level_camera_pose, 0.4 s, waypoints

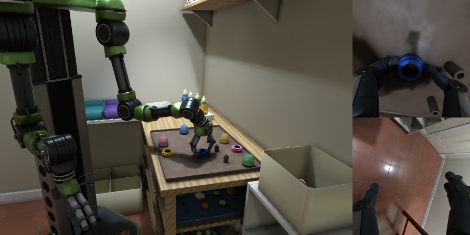R -268 520 553, 46 73 -50, 50 -68 -54, 126, tips 0 -75 146, 12 74 147, -12 74 147. L 129 527 1043, 0 100 0, 93 0 36, 46, tips 0 32 145, 12 -31 147, -12 -32 147. Base. Camera 1350, 0 32 95, 100 0 0
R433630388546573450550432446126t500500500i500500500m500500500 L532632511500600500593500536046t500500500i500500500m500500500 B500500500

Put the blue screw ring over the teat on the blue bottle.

L532622511500600500593500536031t500488498i500510498m500511498
